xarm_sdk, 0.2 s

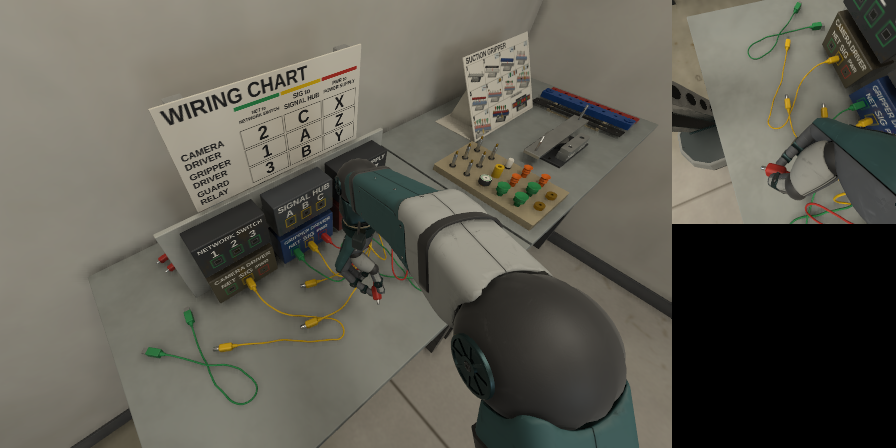R 244 444 132, 23 -69 -69, -44 56 -70, 3, tips 15 34 124, 16 59 125, 7 45 63. Base. Head 53 49. Camera -13 235 698, 40 52 -75, 79 -61 0
arm.set_servo_cartesian([244.1, 443.6, 131.7, -134.3, -10.0, -152.1])
arm.set_gripper_position(27)
arm.move_thumb(15.3, 33.9, 124.1)
arm.move_index(15.7, 59.0, 125.5)
arm.move_middle(6.6, 44.8, 62.7)
base.move(0.0, 0.0, 0.0)
head.move(52.6, 48.7)

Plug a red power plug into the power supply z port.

arm.set_servo_cartesian([240.3, 455.2, 136.9, -136.5, -6.0, -159.3])
arm.set_gripper_position(0)
arm.move_thumb(16.7, 50.9, 118.1)
arm.move_index(18.7, 41.4, 118.5)
arm.move_middle(6.5, 44.9, 62.7)
